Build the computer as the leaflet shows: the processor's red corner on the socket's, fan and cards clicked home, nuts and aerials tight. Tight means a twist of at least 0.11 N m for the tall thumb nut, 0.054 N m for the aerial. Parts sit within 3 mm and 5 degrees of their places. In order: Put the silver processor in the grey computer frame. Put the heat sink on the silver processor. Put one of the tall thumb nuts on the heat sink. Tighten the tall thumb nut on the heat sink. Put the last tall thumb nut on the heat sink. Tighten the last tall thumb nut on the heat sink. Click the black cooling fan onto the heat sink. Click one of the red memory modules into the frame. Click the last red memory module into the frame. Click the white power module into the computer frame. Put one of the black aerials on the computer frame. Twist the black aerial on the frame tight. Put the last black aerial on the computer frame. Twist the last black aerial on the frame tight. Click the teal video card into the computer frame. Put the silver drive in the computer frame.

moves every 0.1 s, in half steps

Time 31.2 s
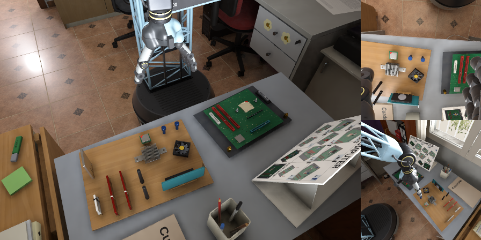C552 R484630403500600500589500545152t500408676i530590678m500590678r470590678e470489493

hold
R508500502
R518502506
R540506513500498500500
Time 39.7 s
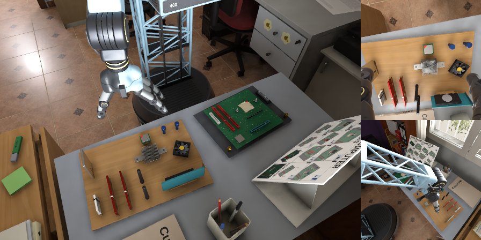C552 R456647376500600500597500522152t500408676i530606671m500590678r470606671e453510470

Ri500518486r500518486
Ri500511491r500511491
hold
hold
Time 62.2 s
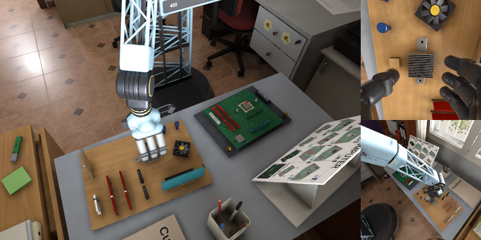C552 R468677363501600500536500407071t500452676i530546678m500546678r470546678e480528446

Rt500499500
R500500500500500502500t500499500
hold
hold
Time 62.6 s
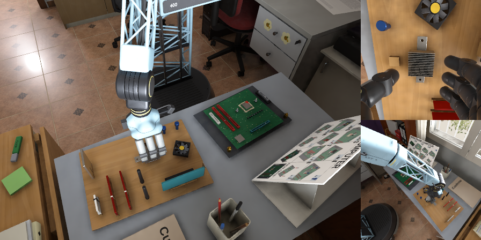C552 R468677363500600500536500407072t500451676i530546678m500546678r470546678e480529446

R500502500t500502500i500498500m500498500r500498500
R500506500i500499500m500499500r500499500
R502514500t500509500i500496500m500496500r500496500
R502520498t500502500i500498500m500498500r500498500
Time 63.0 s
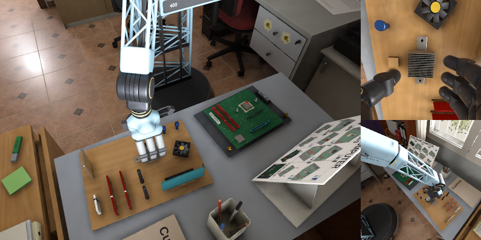C552 R468679362500600500536500407065t500455676i530544678m500544678r470544678e480529446

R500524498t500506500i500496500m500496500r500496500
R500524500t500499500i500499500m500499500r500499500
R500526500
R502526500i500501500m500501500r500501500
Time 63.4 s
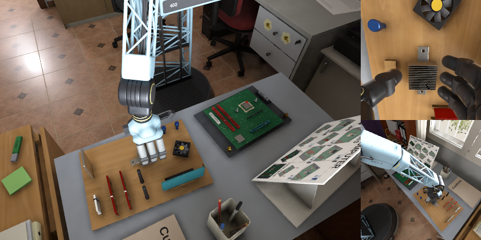C552 R468684362500600500536500407063t500456676i530543678m500543678r470543678e480533444

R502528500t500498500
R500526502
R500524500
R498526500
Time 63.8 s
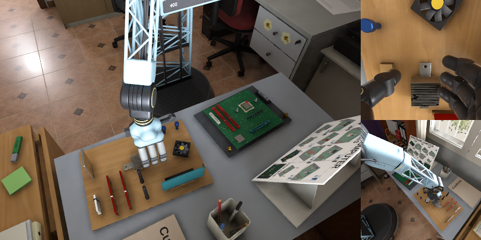C552 R468688362500600499536499407065t500455676i530543678m500543678r470542676e480535442

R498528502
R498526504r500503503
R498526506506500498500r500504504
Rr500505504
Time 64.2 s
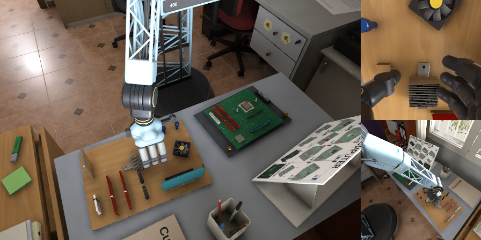C552 R469688361499600496537497407065t500455676i530543678m500543678r470540675e480535442

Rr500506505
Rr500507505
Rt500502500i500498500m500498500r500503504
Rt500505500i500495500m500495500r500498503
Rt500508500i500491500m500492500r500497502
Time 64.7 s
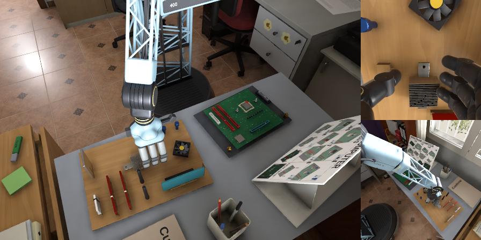C552 R469688361499600495537496407062t500456676i530542678m500541678r470540676e480535442

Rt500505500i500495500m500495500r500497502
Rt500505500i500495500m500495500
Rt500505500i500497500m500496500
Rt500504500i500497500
